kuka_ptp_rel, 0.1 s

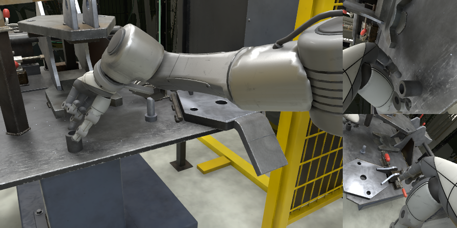R joints 10 116 8 125 -83 61 -136, 449 -339 327, 0 0 -100, 100 0 0, 104, tips 9 -10 133, 25 112 135, 7 113 135, -11 113 131. L joints 71 16 -71 45 39 -40 3, 906 56 44, 42 37 -83, -67 74 0, 28, tips 14 -20 134, 16 -82 135, 7 -47 81, -11 -44 71. Torso joints 629. Camera 557 543 341, 25 -87 -42, -96 -27 0

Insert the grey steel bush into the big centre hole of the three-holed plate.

L: PTP_REL {A1 0.03, A2 -0.25, A3 -0.06, A4 -0.60, A5 0.20, A6 0.32, A7 -0.25}
L: GRIP(27.9)
